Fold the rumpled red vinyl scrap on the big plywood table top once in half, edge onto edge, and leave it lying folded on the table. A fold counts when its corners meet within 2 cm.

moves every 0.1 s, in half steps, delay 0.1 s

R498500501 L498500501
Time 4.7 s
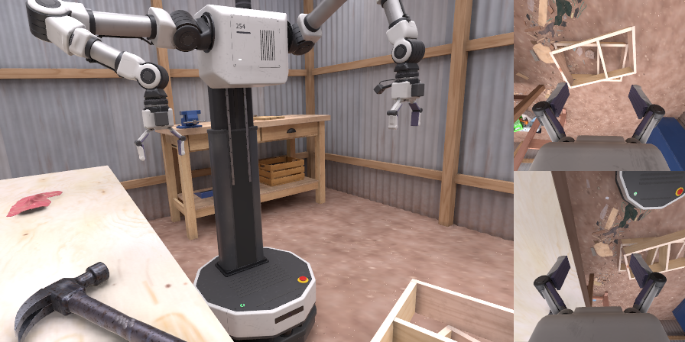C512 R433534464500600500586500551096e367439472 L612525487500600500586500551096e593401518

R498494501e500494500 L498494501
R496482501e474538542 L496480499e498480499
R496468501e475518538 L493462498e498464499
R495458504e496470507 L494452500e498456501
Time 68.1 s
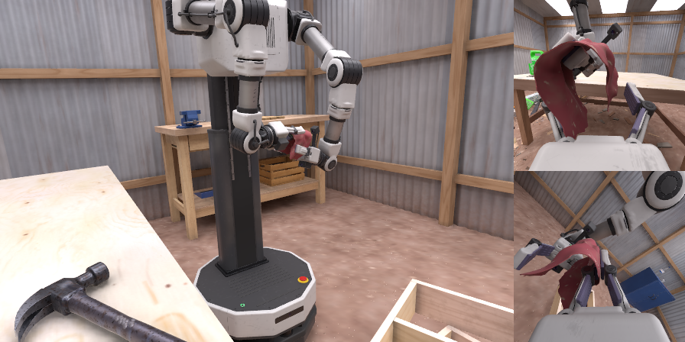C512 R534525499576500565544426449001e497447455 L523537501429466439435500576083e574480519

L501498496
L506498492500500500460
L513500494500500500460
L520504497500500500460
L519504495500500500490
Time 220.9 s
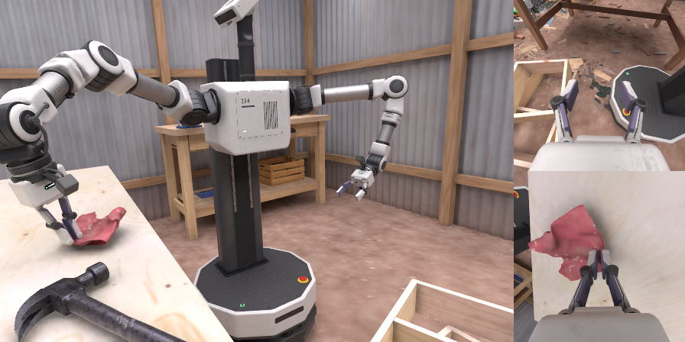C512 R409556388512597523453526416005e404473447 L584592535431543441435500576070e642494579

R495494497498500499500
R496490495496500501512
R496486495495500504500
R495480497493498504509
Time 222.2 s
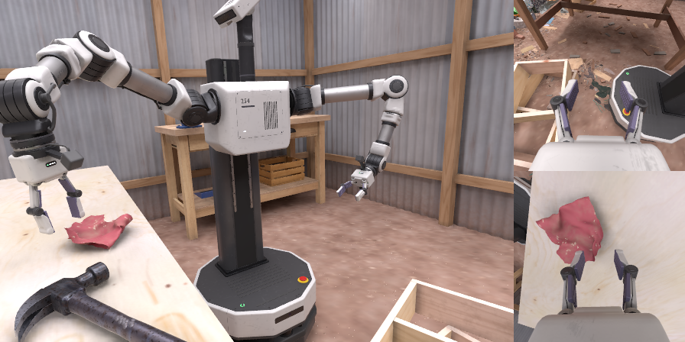C512 R407548387506599512459513410050e397466454 L584592535431543441435500576070e642494579

R507496504498486501500
R516492504496474501503
R518490503496470501500
R518490503496470501500
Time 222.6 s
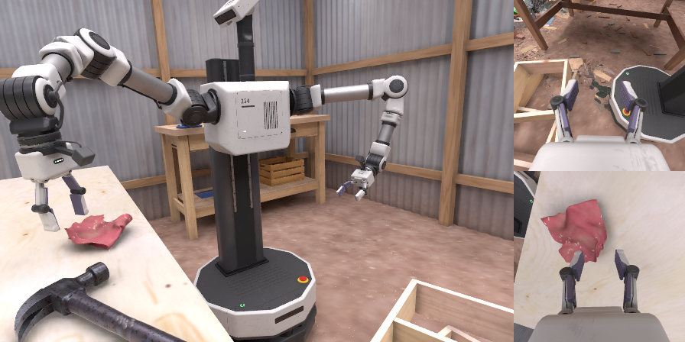C512 R409547388504599511470512405053e398465454 L584592535431543441435500576070e642494579

R518492505494470502500
R518492505494472500500
R518492503496472499500
R518496503496470499504
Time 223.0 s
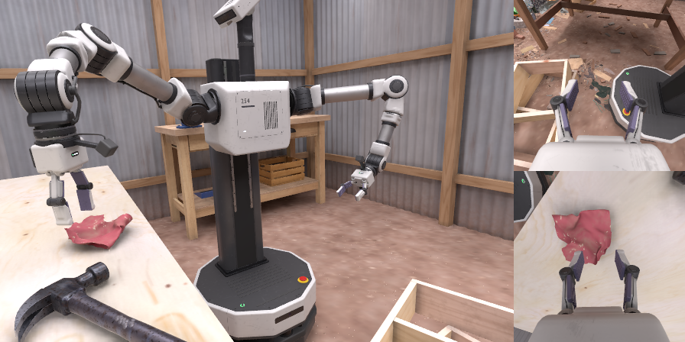C512 R414545389501600508492508401053e398462456 L584592535431543441435500576070e642494579

R518498503496470499500
R516500504496472499505
R516500504495472497500
R518500503493470498500
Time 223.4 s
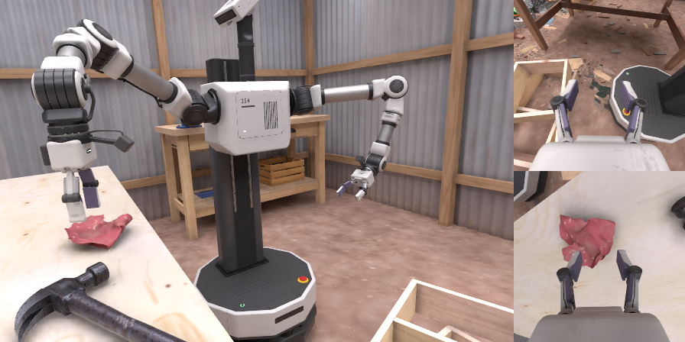C512 R418544390499600504514504401058e399459457 L584592535431543441435500576070e642494579

R518502505495470497500
R518502503495472497500
R509500502498484499500
hold
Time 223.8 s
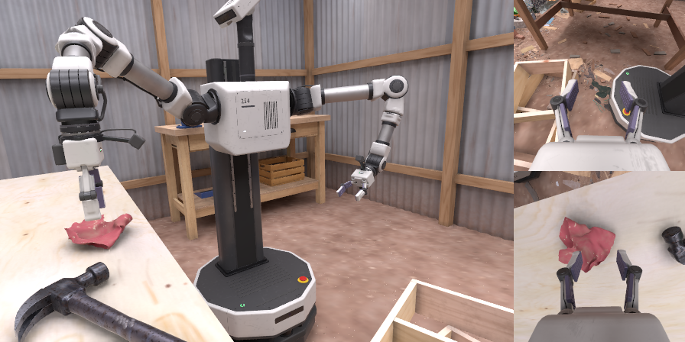C512 R422544390500600500535500406058e399458458 L584592535431543441435500576070e642494579

hold
hold
R498504507500484500500
R500504515500468500500
R500504516499464498500
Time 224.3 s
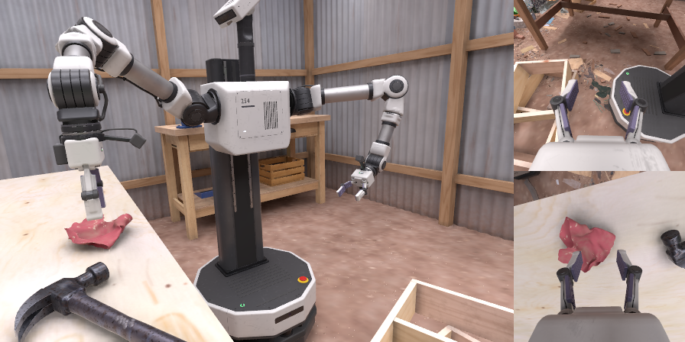C512 R422545391500600500540500408058e398458458 L584592535431543441435500576070e642494579

R500504516499464498500
R500504516500464500500
R501502518500464500500
R501502518500466500500
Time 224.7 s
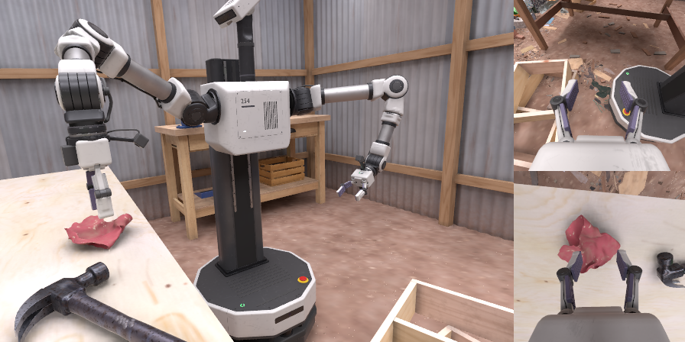C512 R423545394500600500564500423058e395458460 L584592535431543441435500576070e642494579

R500504516500466500500
R500504516500464500500
R500504516500464500500
R500504516502464499500
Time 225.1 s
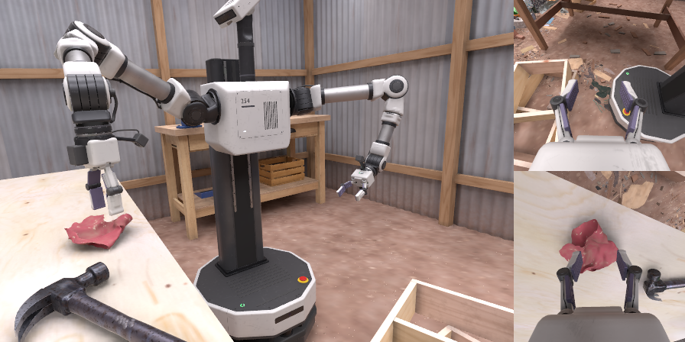C512 R423546398500600500582500443058e391459462 L584592535431543441435500576070e642494579

R500504516502464499500
R500504516500466500500
R500502516500468500500
R499502511500478500500
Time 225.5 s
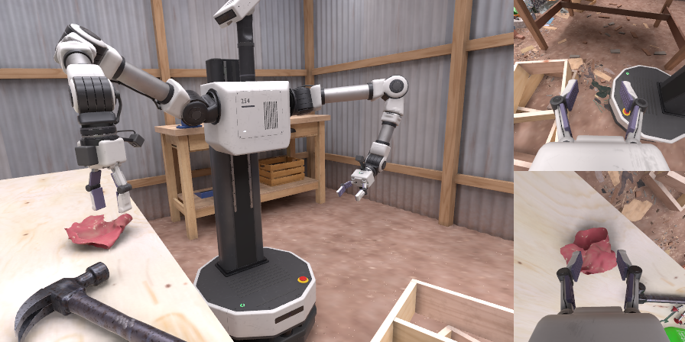C512 R424547402500600500594500467058e388460464 L584592535431543441435500576070e642494579

hold
R498500501
hold
hold
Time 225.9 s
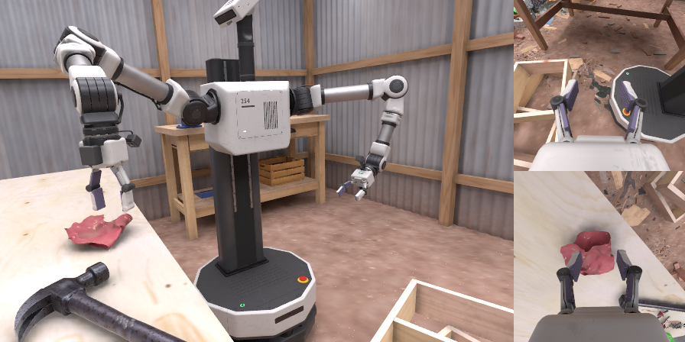C512 R424547403500600500597500476058e387460464 L584592535431543441435500576070e642494579

hold
R498498501 L498496501
R498486501e502484499 L498484501e501486502
R498468501e500466500 L498468501e500468500
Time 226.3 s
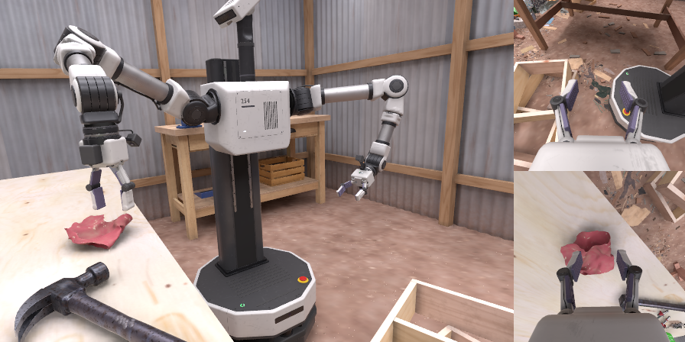C512 R424546403500600500597500476058e387460464 L584591535431543441435500576070e642494580

R498454501e501456502 L498454501e501456504
R498452501e501454502 L498448501e501452512
R498450501e501454502 L498448501e501452512
R498454501e501456502 L498454501e501456504
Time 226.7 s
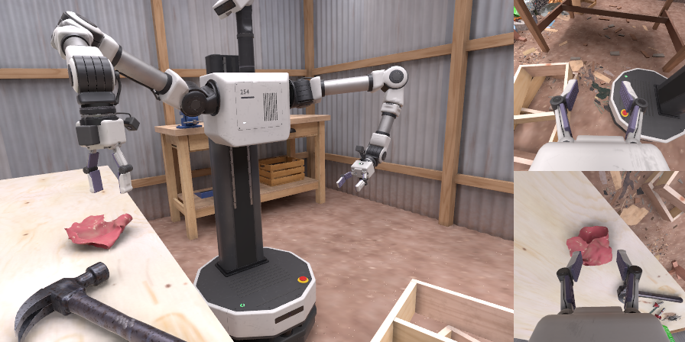C512 R424536403500600500597500476058e387452465 L584581535431543441435500576070e642485581

R498462501e500458500 L498460501e499460498
R498464499e502460499 L498460499e499460498
R498464499e502460499 L498462499e499462498
R496472501e501464498 L498472501e498470486
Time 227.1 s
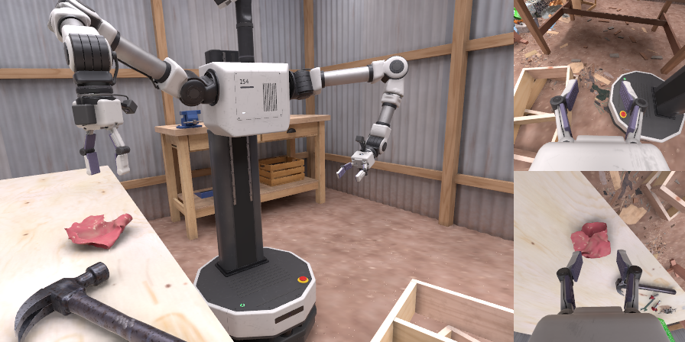C512 R424527403500600500597500476058e387443465 L584572535431543441435500576070e642475582

R496488501e501478496 L498488501e499484482
hold
hold
hold
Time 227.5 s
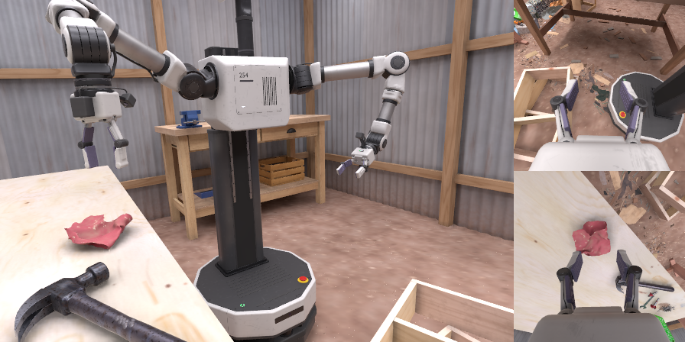C512 R424525403500600500597500476058e387438464 L584569535431543441435500576070e642471579

hold
R496500501499508502500 L498498501
R497500503496518507500
R497500505491526511500
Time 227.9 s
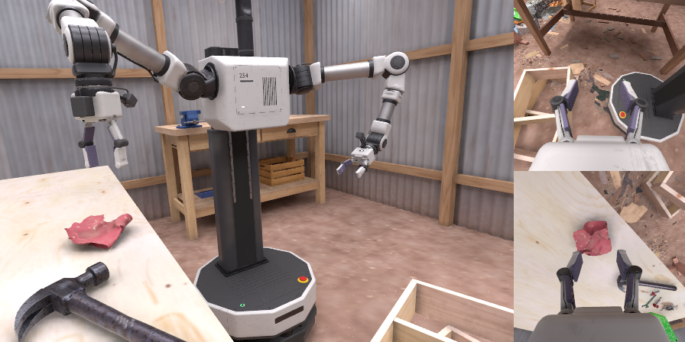C512 R424524403498600499596501472058e387438464 L584569535431543441435500576070e642471579

R497500505489530513500
R495500505487530514500
R495500505487532512500
R495500505487532512500
